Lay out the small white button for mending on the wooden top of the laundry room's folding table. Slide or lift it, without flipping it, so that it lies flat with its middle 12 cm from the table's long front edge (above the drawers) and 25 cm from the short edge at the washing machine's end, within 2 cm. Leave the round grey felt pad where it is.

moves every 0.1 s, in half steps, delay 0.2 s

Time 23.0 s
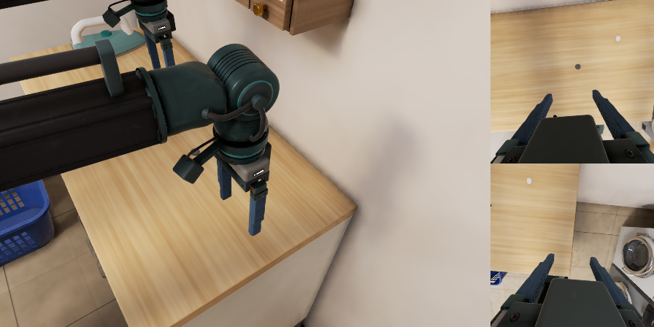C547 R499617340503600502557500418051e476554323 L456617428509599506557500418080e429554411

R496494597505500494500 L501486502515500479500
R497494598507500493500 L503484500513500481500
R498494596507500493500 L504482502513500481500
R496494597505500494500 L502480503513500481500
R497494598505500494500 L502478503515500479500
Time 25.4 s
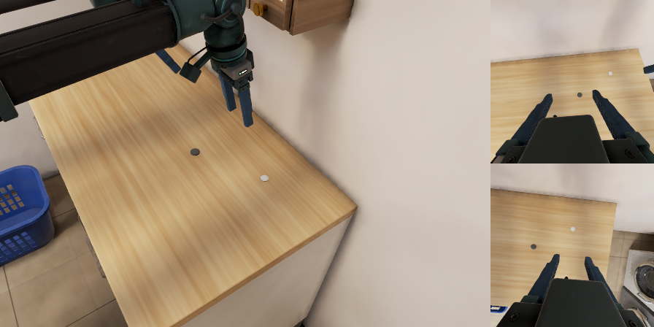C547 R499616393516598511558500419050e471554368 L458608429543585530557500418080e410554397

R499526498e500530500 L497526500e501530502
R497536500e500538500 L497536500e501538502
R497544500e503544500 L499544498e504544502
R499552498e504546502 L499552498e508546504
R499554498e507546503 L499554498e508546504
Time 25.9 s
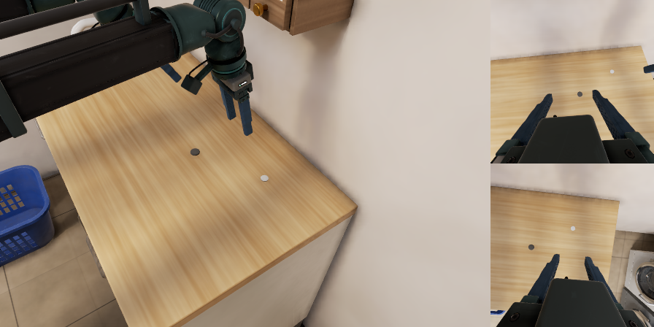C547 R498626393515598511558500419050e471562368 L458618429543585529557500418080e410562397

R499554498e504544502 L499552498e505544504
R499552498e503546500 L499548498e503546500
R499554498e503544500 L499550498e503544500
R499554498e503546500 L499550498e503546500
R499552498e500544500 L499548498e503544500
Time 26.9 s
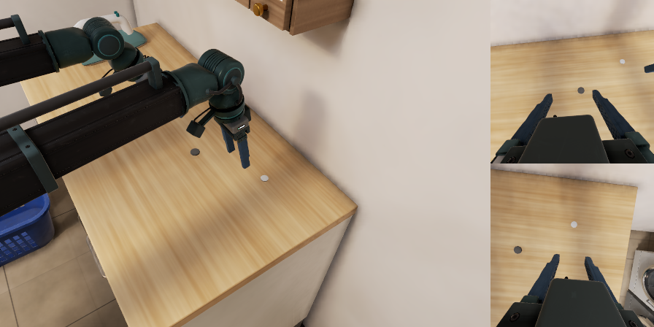C547 R499649393515598510558500419050e472587368 L458642429542586529557500418080e410587397

R499552498e502546499 L499548498e500546500
R499554498e503544500 L499550498e503544500
R499552498e503544500 L499548498e503544500
R499552498e500544500 L499548498e502544499
R497552500e500544500 L498548497e502544499
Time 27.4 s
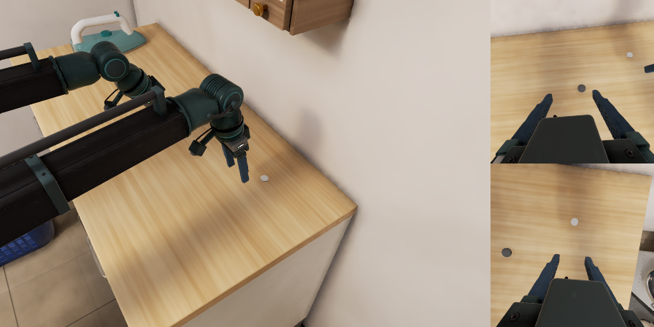C547 R499662393515598510558500419050e472600368 L458654429542586529557500418080e410600397

R497548500e500544500 L499546498e500544500
R499542498e498544497 L497538500e495544496
R499528498e498534497 L497526500e495534496
R499512498e500518497 L499512498502500499500e499518498
hold
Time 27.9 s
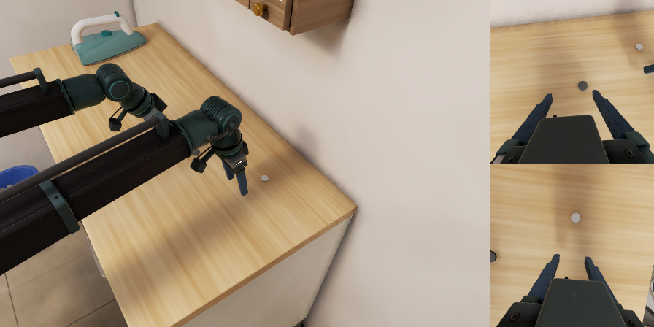C547 R499674393516598511558500419050e471612368 L458665429543585530557500418080e410612397

L499496498
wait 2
R514496509
R531496522
R547496535502500499500
R555496539
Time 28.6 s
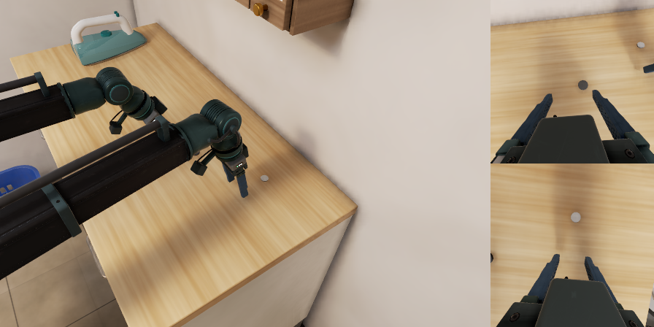C547 R501674394516598511558500419050e474612370 L458666429543585530557500418080e410612397

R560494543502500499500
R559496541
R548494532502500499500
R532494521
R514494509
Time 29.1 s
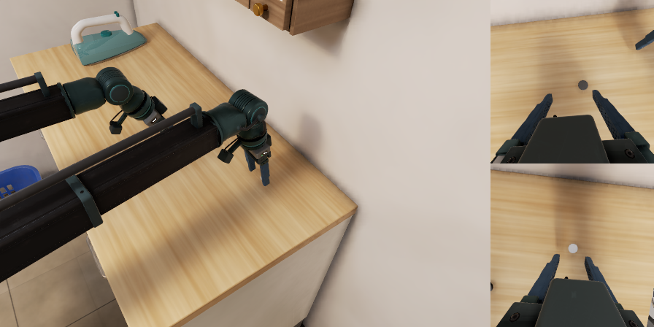C547 R517674406516598512558500419050e489612380 L458666429543585530557500418080e410612397

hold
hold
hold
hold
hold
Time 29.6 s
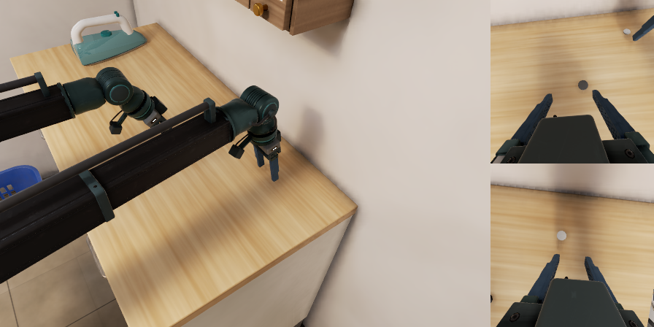C547 R519674407517598512558500419050e490612382 L458666429543585530557500418080e410612397

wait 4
R513488525509500489500
R528480552515500477500
R531472564519500472500
R529470560518500474500
R517478537513500483500
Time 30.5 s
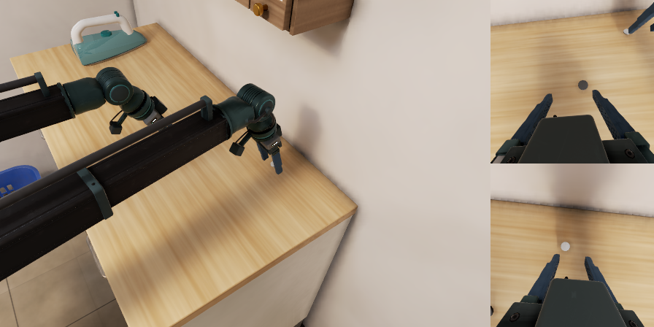C547 R523671416529593521558500419050e488612385 L458666429543585530557500418080e410612397

R507488513
hold
hold
hold
hold
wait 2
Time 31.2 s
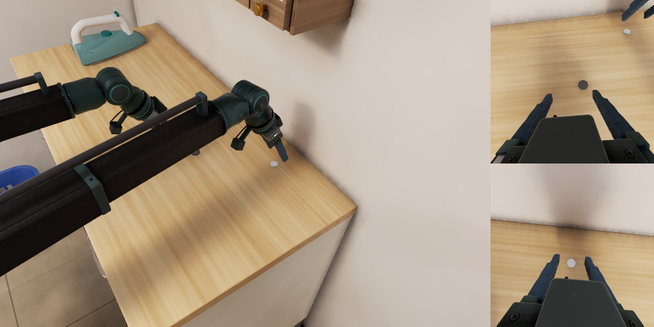C547 R526669421536590526558500419050e486612386 L458666429543585530557500418080e410612397

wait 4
R499496498
R499498498 L499498498
R499500498 L499500498
R499502498 L499502498
R499502498 L499502498
R499502498 L499502498
R499502498 L499504498
R499504498 L499504498
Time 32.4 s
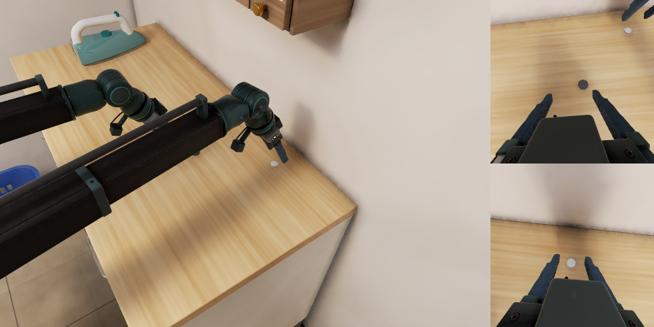C547 R526671421536590526558500419050e486614386 L458667429543585530557500418080e410614396

R499504498 L499506498
R499506498 L499506498
R499506498 L499506498
R499506498 L499506498
R499506498 L497506500
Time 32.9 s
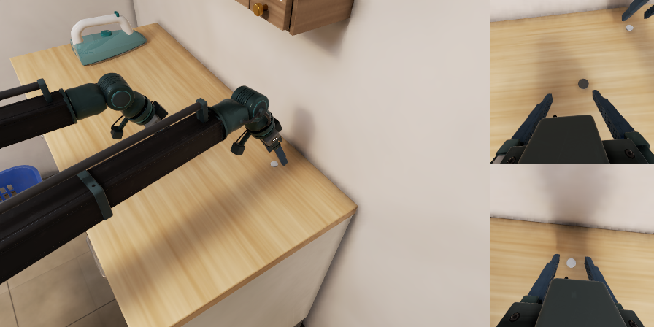C547 R526673421536590526558500419050e486616386 L458670429543585530557500418080e410616396

R499506498 L497506500
R499504498 L499506498
R499504498 L499506498
R499504498 L499504498
R499504498 L499504498
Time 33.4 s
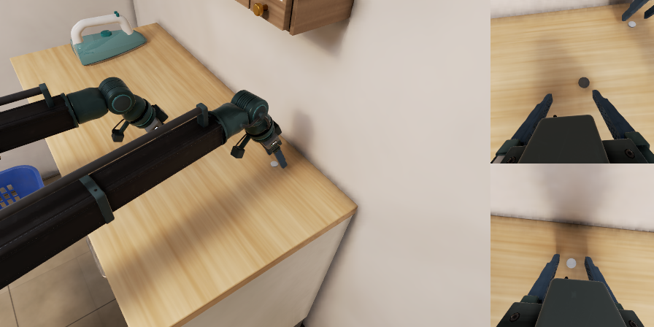C547 R526676421536590526558500419050e486619386 L458673429543585530557500418080e410619396

R499502498 L499504498
R499502498 L499504498
R497502500 L500502500
L500500500
R499498498 L499498498
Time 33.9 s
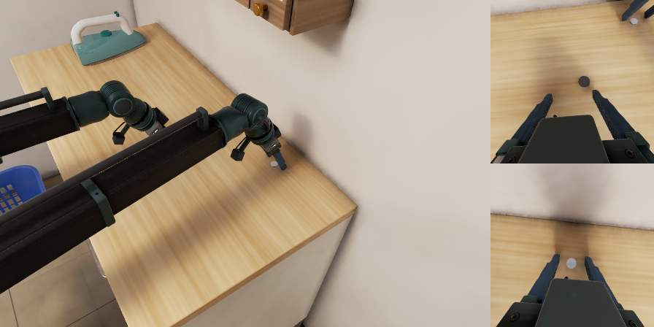C547 R526678421536590526558500419050e486621386 L458675429543585530557500418080e410621396

R499498498 L499498498
L499498498
hold
hold
R498496497500500500486
R498496497500500500469
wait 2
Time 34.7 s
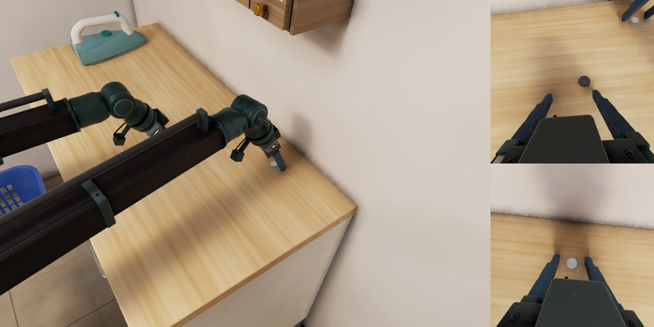C547 R525678421535590525558500419050e486621386 L458675429543585530557500418080e410621397

hold
hold
R497494500
R496494498
R491494494500500500497
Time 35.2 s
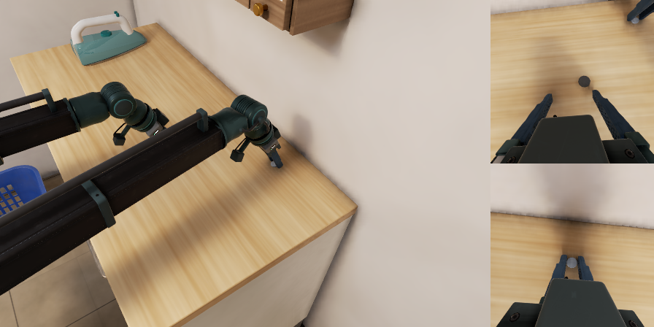C547 R526678421535590525558500419021e486621386 L458675429543585530557500418080e410621397

R485496489
R470496479
R454494471
R437494461
R427494454
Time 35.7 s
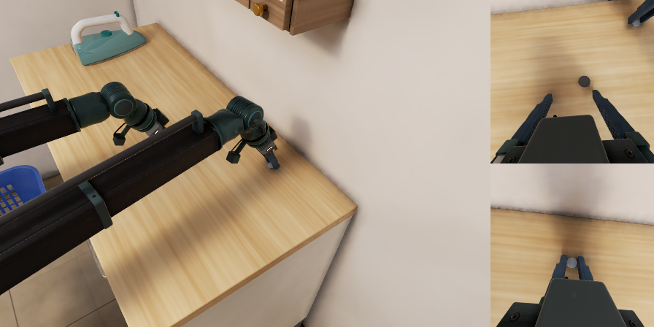C547 R521678418535590525558500419021e480621382 L458675429543585530557500418080e410621396

R421496449
R421496449
R422496450
R422496450
R421496449
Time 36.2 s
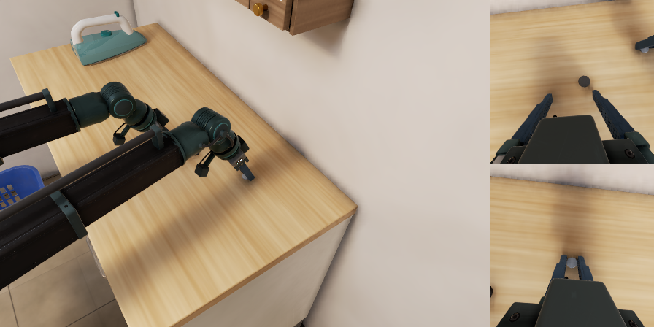C547 R502678405536590526558500419021e461621369 L458675429543585530557500418080e410621397

R421496449
R421496449
R422496450
R422496450
R420498451
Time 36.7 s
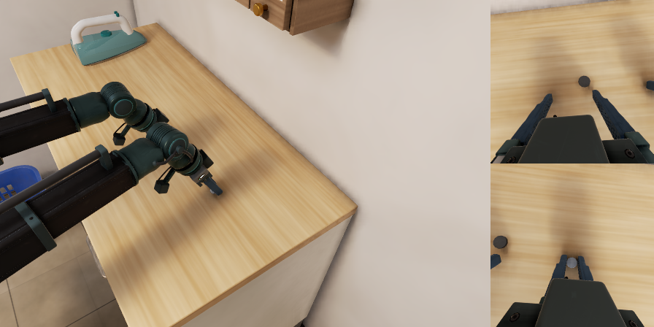C547 R481678392536590526558500419021e440621355 L458675429543585530557500418080e410621397

R419498450
R421496449
R421496449
R422498450
R433498455
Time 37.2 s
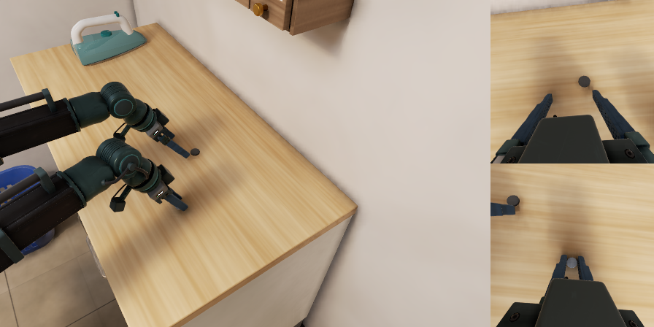C547 R458678378536590526558500419021e420621341 L458675429543585530557500418080e410621397

R445498465
R462498475
R477498485500500500519
hold
R496498498
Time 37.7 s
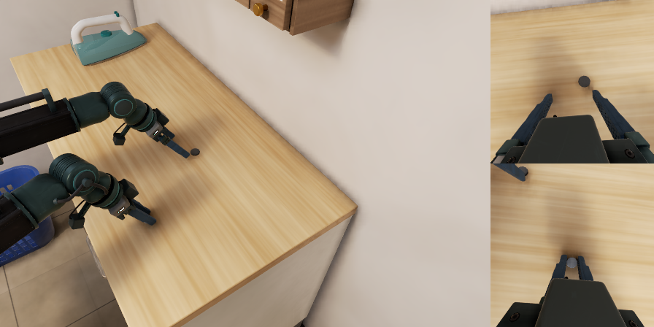C547 R446678370536590525558500419021e409621333 L458675429543585530557500418080e410621397

hold
hold
hold
hold
hold
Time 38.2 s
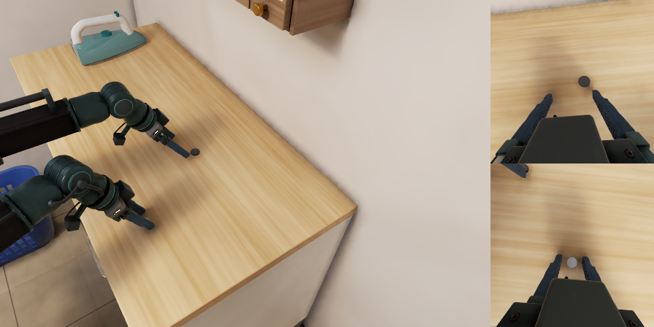C547 R445678370536590525558500419040e409621333 L458675429543585530557500418080e410621397

hold
hold
R498496497
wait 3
R499494498 L499492498
R499482498e500484500 L499480498e500484500
R499464498e500468500 L499464498e500468500
R499450498e497458500 L499450498e497458500
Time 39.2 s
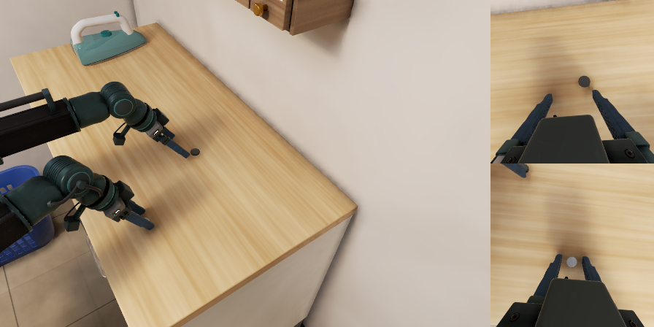C547 R445677369536590525558500419040e408620333 L458674429543585530557500418080e410620397

R497440500e494454495 L499440498e495454496
R497440500e494454495 L499440498e494454495
R499442498e498456497 L497442500e496456498
R500442497e499456498 L499442498e497456500
R499444498e500454500 L499444498e500454500
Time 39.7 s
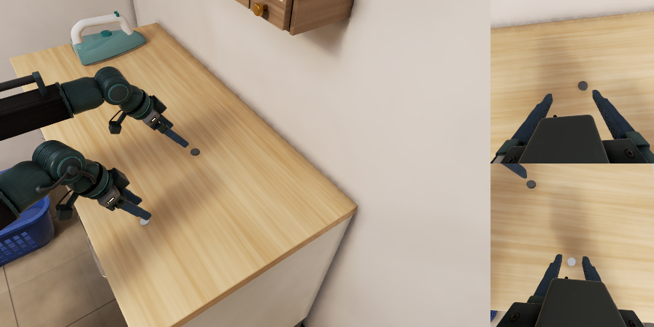C547 R445664369537589526558500419040e408608332 L458661429544584531557500418080e409608396

R499452498e505456504 L499454498e505456504
R500468500e506468505 L499470498e506468505
hold
L499498498
hold
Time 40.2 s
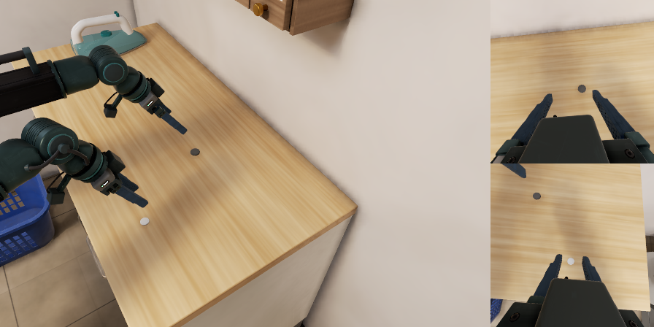C547 R445655369536590525558500419040e408599333 L458652429543585530557500418080e410599397

hold
hold
hold
hold
hold
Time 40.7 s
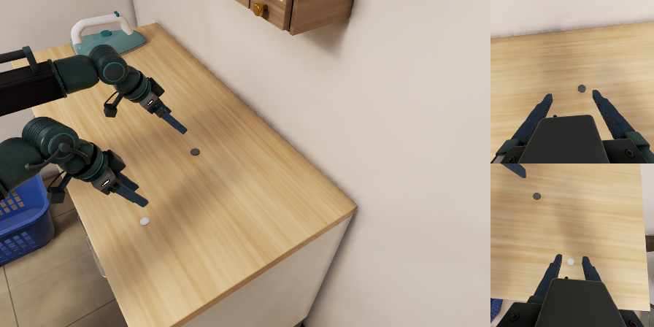C547 R445655369536590525558500419040e408599333 L458653429543585530557500418080e410599397

hold
hold
hold
hold
hold
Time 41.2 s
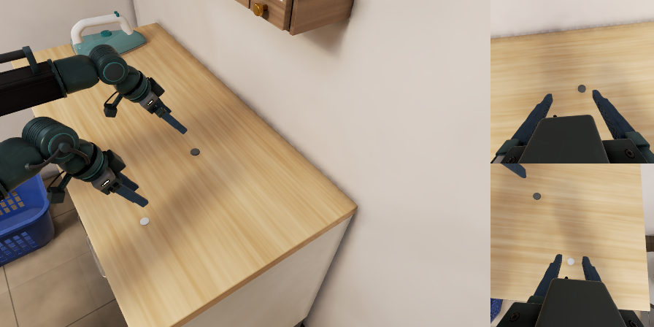C547 R445655369536590525558500419040e408599333 L458653429543585530557500418080e410599397

done
